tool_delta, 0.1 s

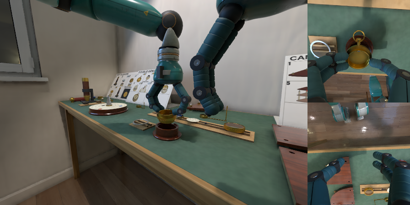R 104 22 111, 0 100 0, -74 0 67, 63, tips 0 -41 145, 12 39 146, -12 39 147. L 39 88 332, 0 100 0, 74 1 -67, 40, tips 0 29 130, 12 -28 131, -12 -28 131. Base. Camera 154, 0 17 99, 100 0 0

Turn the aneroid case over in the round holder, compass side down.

R500500500500500500501t500499500i500501500m500500500 L500501505499497501485t500487494i500511496m500510497
